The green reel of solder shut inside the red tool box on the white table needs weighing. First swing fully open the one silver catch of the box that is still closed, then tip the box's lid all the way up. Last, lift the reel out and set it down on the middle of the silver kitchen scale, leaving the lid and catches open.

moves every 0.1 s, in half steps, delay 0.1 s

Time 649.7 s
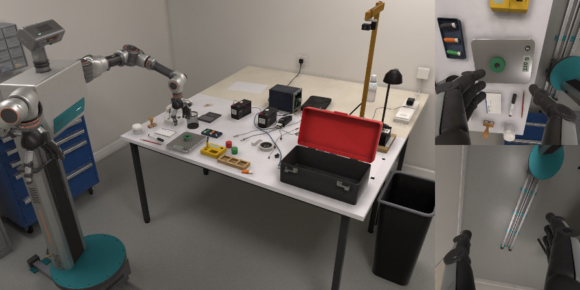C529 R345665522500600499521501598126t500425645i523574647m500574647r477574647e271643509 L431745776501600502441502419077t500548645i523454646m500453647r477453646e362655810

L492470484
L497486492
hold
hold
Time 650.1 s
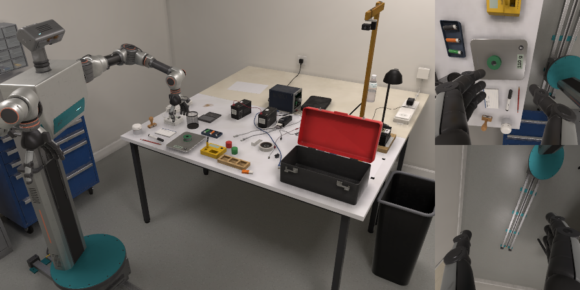C529 R345665522500600499521501598126t500425645i523574647m500574647r477574647e271643509 L430741774501600502441502419077t500548645i523454646m500453647r477453646e361654811

hold
hold
hold
hold
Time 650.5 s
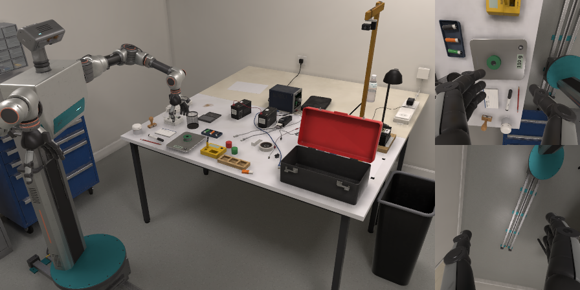C529 R345665522500600499521501598126t500425645i523574647m500574647r477574647e271643509 L430741774500600502441502419077t500548645i523454646m500453647r477453646e361654811

hold
hold
hold
hold
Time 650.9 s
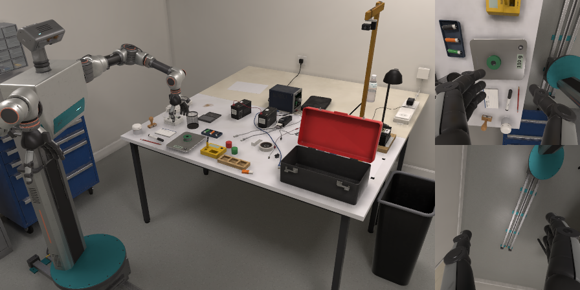C529 R345665522500600499521501598126t500425645i523574647m500574647r477574647e271643509 L430741774500600502441502419077t500548645i523454646m500453647r477453646e361654811

done
